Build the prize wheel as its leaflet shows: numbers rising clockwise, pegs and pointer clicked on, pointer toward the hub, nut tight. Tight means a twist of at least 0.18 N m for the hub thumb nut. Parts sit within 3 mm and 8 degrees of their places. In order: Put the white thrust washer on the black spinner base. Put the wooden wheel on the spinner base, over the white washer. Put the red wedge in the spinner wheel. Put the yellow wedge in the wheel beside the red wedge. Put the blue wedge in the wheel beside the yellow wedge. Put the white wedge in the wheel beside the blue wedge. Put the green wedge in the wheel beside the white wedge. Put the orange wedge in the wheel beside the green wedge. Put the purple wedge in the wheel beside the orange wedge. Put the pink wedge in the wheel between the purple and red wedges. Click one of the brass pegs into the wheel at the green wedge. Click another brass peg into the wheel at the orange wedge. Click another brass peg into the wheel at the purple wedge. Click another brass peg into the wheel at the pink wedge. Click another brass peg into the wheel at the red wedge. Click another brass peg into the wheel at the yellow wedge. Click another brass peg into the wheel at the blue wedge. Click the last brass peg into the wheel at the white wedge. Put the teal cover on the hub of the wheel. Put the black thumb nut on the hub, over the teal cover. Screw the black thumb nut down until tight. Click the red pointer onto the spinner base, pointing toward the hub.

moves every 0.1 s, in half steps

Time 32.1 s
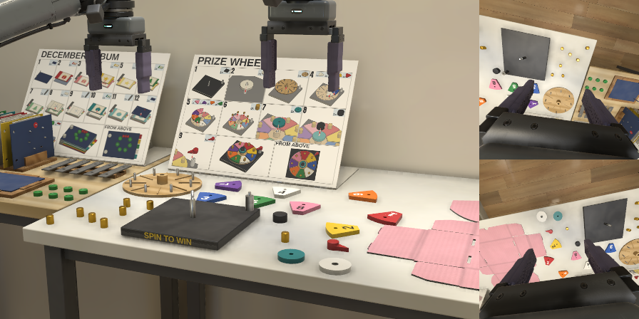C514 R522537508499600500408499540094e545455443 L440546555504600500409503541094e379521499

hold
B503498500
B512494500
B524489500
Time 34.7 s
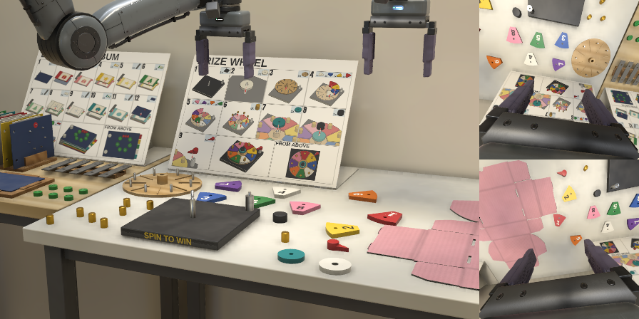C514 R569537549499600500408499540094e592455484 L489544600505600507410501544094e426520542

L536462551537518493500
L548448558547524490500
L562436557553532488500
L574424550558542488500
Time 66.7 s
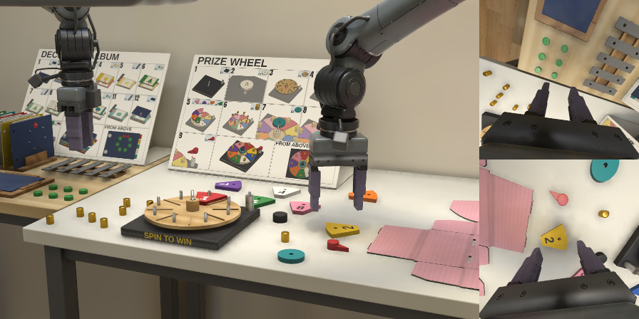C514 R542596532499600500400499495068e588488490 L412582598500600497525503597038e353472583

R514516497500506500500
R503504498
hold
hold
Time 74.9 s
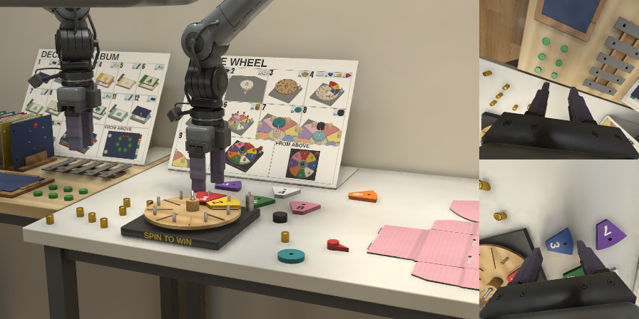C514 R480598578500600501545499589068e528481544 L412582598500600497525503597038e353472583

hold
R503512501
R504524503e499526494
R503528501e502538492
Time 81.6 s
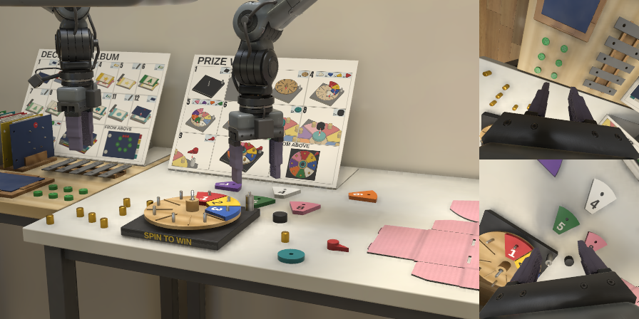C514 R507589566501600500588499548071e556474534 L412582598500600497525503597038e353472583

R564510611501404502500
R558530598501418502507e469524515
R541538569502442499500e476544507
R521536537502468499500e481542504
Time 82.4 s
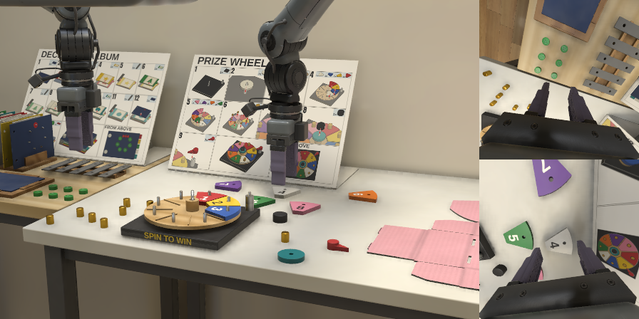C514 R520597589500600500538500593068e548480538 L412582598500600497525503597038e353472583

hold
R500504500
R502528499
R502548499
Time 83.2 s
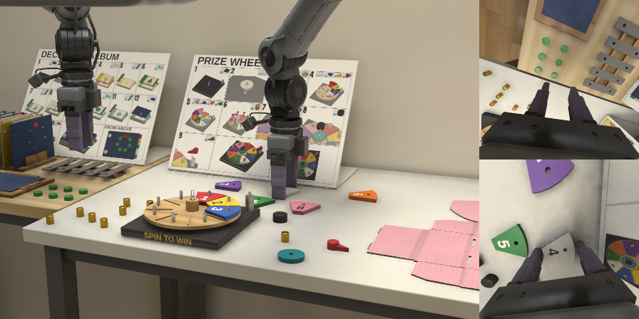C514 R520605589500600501538499593068e545486538 L412582599500600497525503597038e353472583

hold
R500500500500500500460
R500500500500500500460
R500500500500500500460
hold
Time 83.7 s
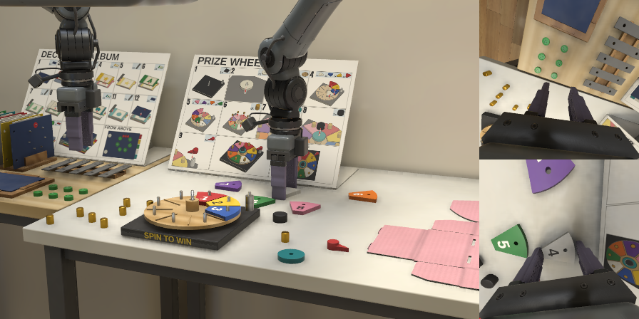C514 R520605589500600501538499593058e544486538 L412582598500600497525503597038e353472583

R500500500500500500460
R500500500500500500490
R500500500500500500490
R500500500500500500490
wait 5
R497468495500506500500
R495438487500518500500
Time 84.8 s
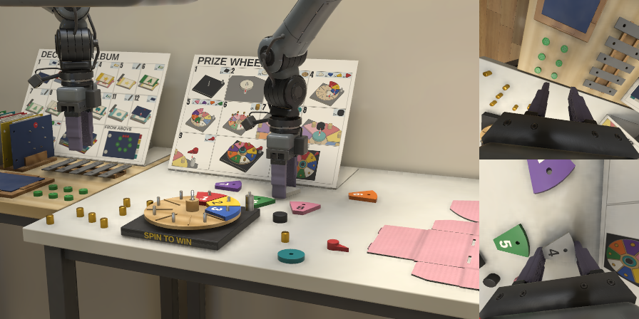C514 R519603588500600501539500592057e546484538 L412582598500600497525503597038e353472583

R482426469500550500500
R460428442500584500500
R444440421500596500500
R437452409498596501500
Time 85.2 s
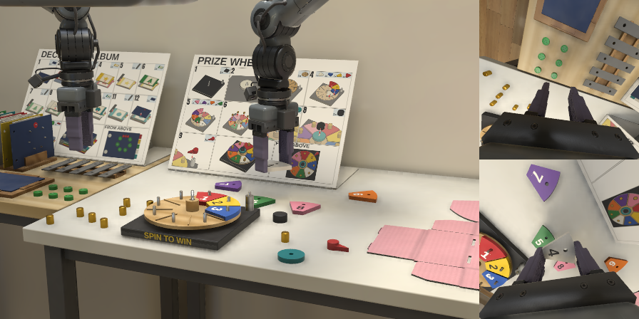C514 R512587577501600501581499558057e558478532 L412582598500600496525503597038e353472583

R436470403498594501500
R439488399497594499500
R440500398497594499500
R441502403500592500500
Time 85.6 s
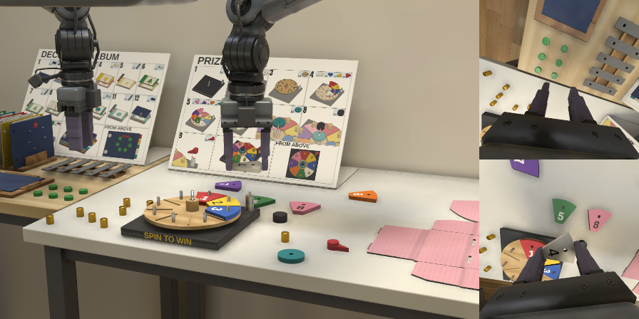C514 R499583556501600500599499489057e561485528 L412582598500600496525503597038e353472583

R437500405500590500500
R440498410498588501500e472536507
R446498420498588501500e465514520
R454502430499586498500e458498531
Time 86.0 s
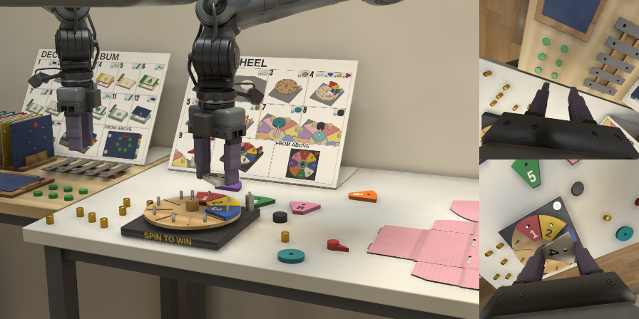C514 R487582536500600500570500429057e556492529 L412582598500600496525503597038e353472583

R466524448499570498500e456500527
R477544467498552501500e465500520
R488542484498530501500e479502512
R497528495e490500506
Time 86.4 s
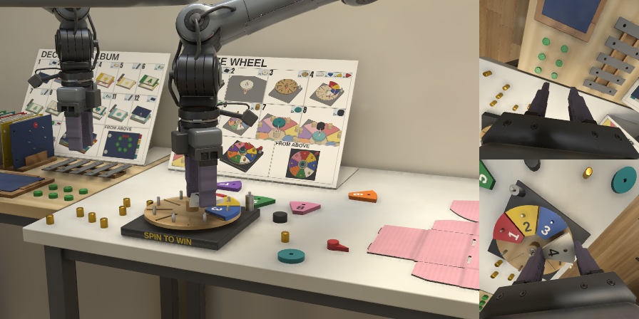C514 R482590527501600499537499407057e548493534 L412582598500600496525503597038e353472583

R500516500e497500502
hold
hold
hold
R499502498
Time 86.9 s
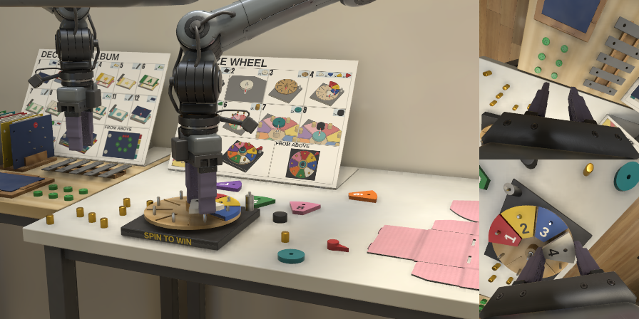C514 R482592527501600499536499407057e548493534 L412582598500600497525503597038e353472583

R500504496
R500510496
R501514497
R501516497
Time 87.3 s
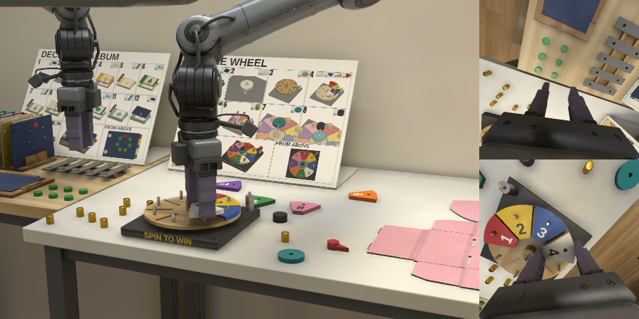C514 R482594526501600499536499407057e547494534 L412582598500600497525503597038e353472583

R502516499
R502510499
hold
hold
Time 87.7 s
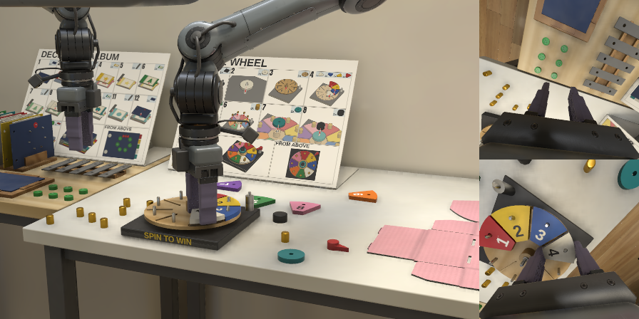C514 R482596526501600499536499407057e548495533 L412582598500600497525503597038e353472583

R500504500
R500508500500500500514
R500506500500500500509
hold
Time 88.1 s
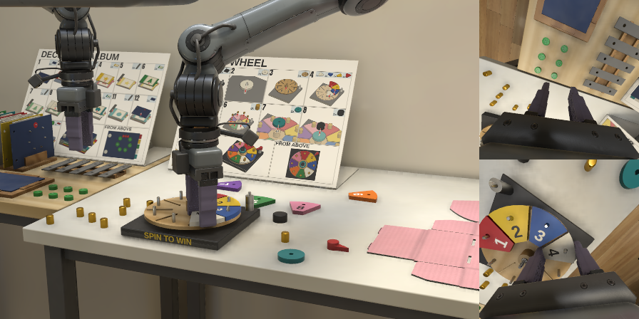C514 R482597526501600499537499407057e547496533 L412582598500600497525503597038e353472583

hold
hold
hold
R500494500
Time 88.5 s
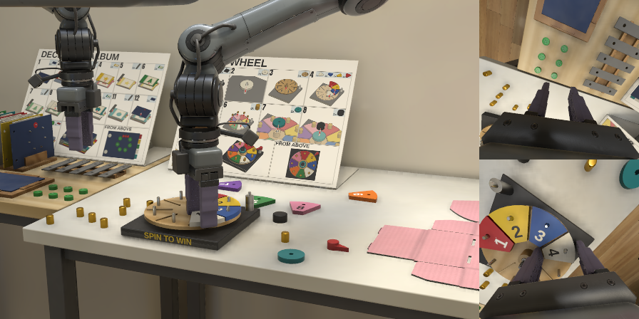C514 R482597526501600499536499407066e547496533 L412582598500600497525503597038e353472583

R500468500
R501442502500498500500
R506436510500484500505
R512446521500466500500
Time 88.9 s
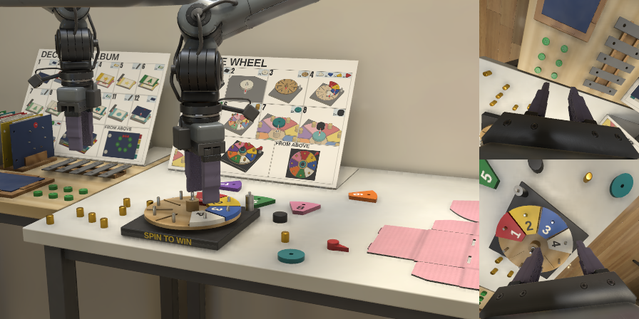C514 R483585528501600499545499411066e549490535 L412582598500600497525503597038e353472583

R522468538500436500500e517448506
R533490555500410500500e516442505
R539500570500402500497e514440504
R544502578500400500500e510448501
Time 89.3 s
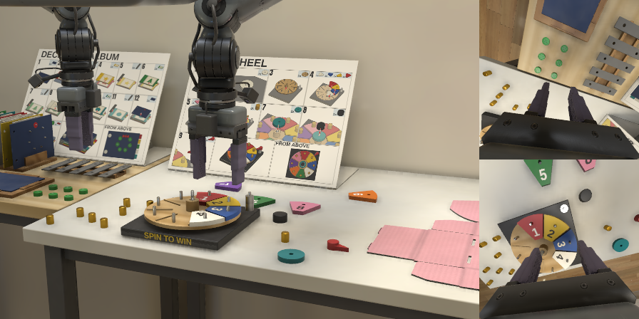C514 R490583541501600500591499458071e552477536 L412582598500600497525503597038e353472583

R544502583500398500500e507456501
R544500583500394500500e505456502
R545508585500392500500e494464506 Le500500500
R545524585500390500500e483476510 Le500500500
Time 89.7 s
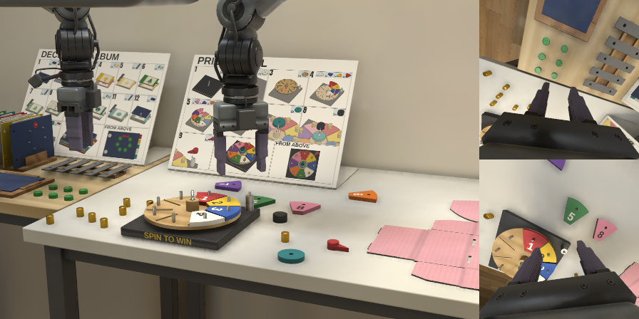C514 R499584560501600500593499537068e552468537 L412582598500600497525503597038e353472583

R540540579501394502500e479504512
R534556565501402502500e492548502
R524556544500424500500e502566492
R514544522500454500500e502554492
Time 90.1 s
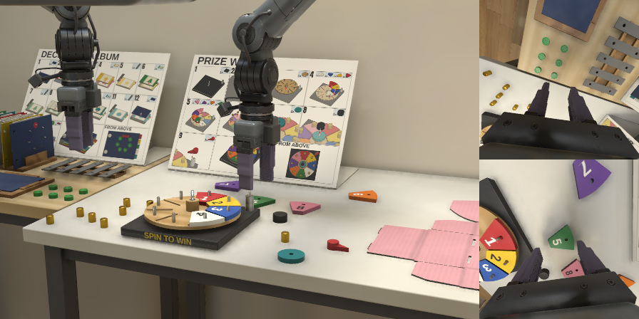C514 R505596572500600500552500586068e550475537 L412582598500600497525503597038e353471583

R506526510502478499500e502532495
R502510503502492499500
hold
hold
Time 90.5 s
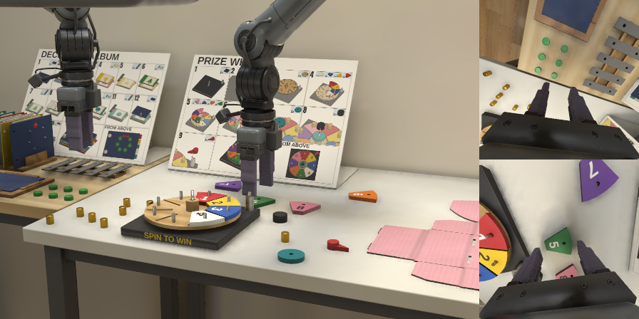C514 R505598573500600501546499589068e550479537 L412582598500600497525503597038e353472583

hold
R499526498e501534493
R497548499500502500500e496554489
R498540497
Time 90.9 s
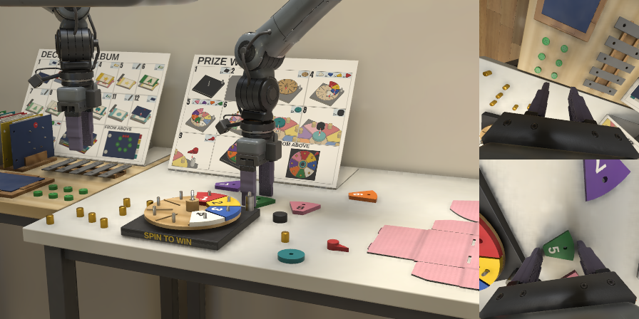C514 R505604572500600501547499588068e549486536 L412582598500600496525503597038e353471583

R500516500
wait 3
R500500500500500500460
R500500500500500500460
R500500500500500500460
hold
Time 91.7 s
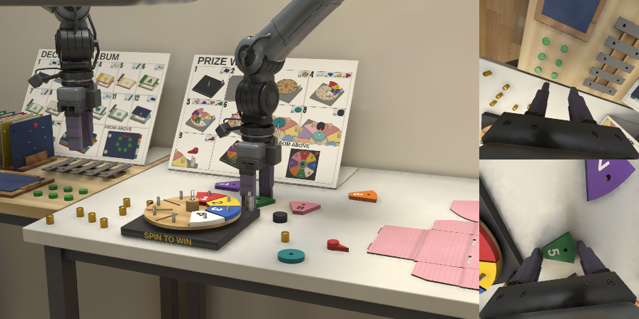C514 R505605572500600501547499588068e549487535 L412582598500600497525503597038e353471583

hold
R500502500500500500460
R500502500500500500490
R500502500500500500490
R500500500500500500490
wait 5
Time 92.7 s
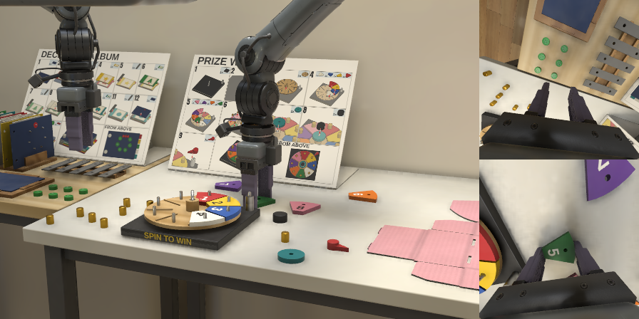C514 R505605572500600501547499588057e549487535 L412582598500600497525503597038e353471583

R494470494500518500500
R487436485500538500500
R481422474500568500500
R470426459498594501500
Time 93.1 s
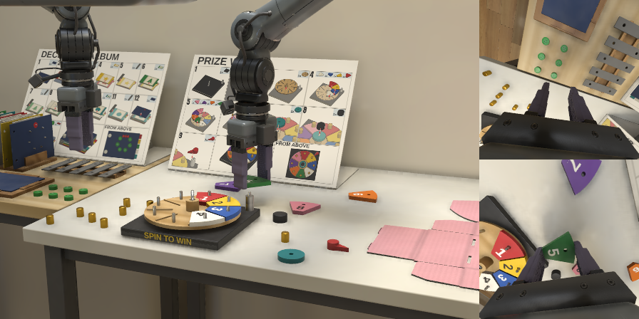C514 R502592568500600501578499563057e554483533 L412582599500600497525503597038e353471583

R460436449498600501500
R453448444499600498500
R451468441499602498500
R450488439498602501500
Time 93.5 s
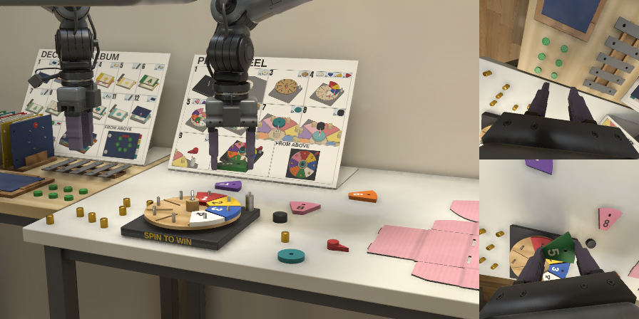C514 R493582556501600501600499490057e557486531 L412582599500600497525503597038e353471583

R451500441498602501500
R453502444500598500500
R454500446500596500500e471512514
R455500445498596501500e467492523
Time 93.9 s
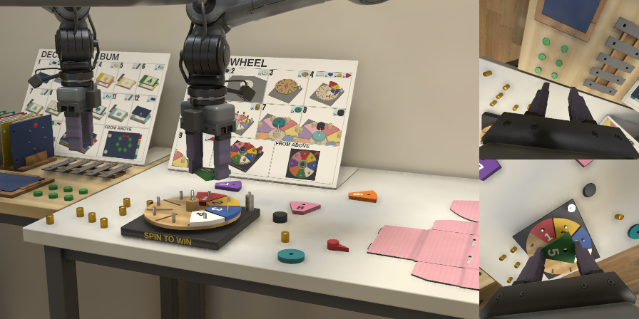C514 R483582544501600500566500425057e552492532 L412582598500600496525503597038e353471583

R457500444498596501500e463492523
R458500446500596500500e461502520
R460500449499598498500e455498523
R463512454497594499500e454498521
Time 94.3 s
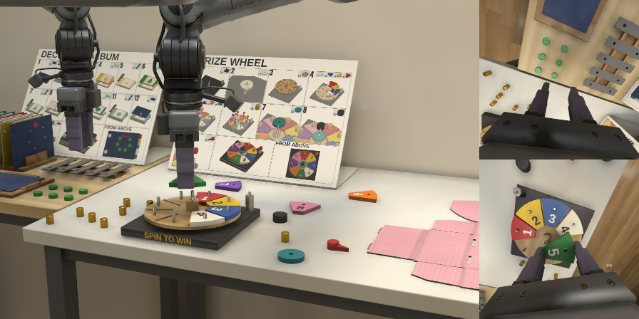C514 R474582531500600499498499400057e543492537 L412582598500600496525503597038e353471583

R470534464498582501500e458494519
R481544474500562500500e466502512
R491538489500534500500e481510504
R497524495500512500500
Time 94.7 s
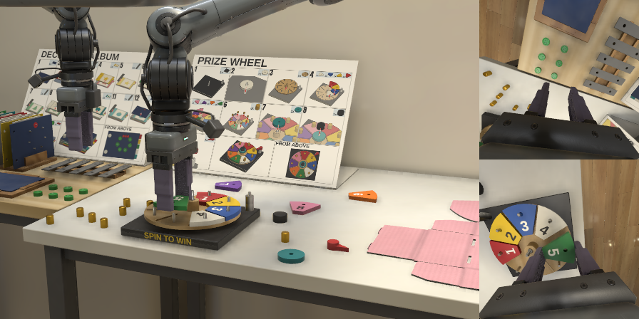C514 R471591526500600499461499408057e535492539 L412582598500600497525503597038e353471583

R502510499
hold
R500500500
hold
hold
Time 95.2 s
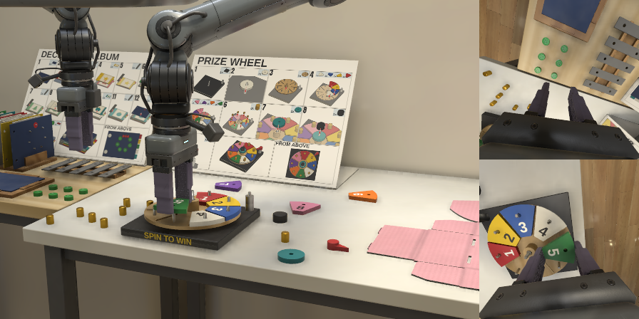C514 R471592526500600499460499408057e535493539 L412582598500600497525503597038e353472583

R502502499500502500500
R501504497
R501510497
R500514500
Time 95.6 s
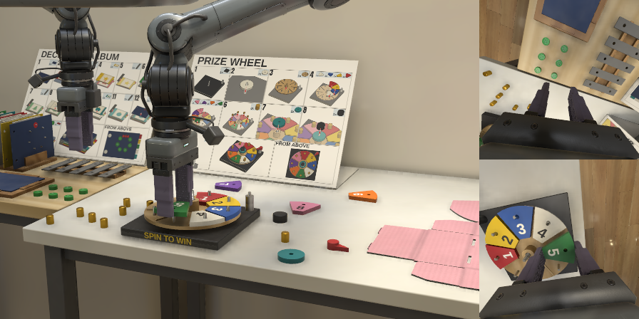C514 R471593525500600499460499409057e535494539 L412582598500600497525503597038e353472583

R498516501
R498516501
R500510500
hold
